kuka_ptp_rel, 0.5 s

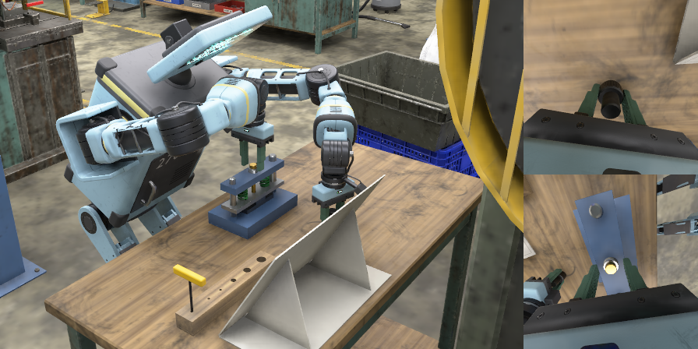R joints 139 10 -89 112 -70 87 15, 347 29 162, 0 0 -100, -100 6 0, 44. L joints 129 19 -111 82 102 -74 40, 565 90 17, 0 0 -100, -34 -94 0, 39. Torso joints 380. Base. Camera 1266 -1248 940, -51 73 -46, 82 57 -1

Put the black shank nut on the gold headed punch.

R: PTP_REL {A1 3.30, A2 8.27, A3 3.01, A4 0.84, A5 5.08, A6 5.22, A7 -5.87}
R: GRIP(48.0)
L: PTP_REL {A1 1.36, A2 0.27, A3 1.02, A4 0.33, A5 0.88, A6 -1.66, A7 -0.01}
L: GRIP(29.5)
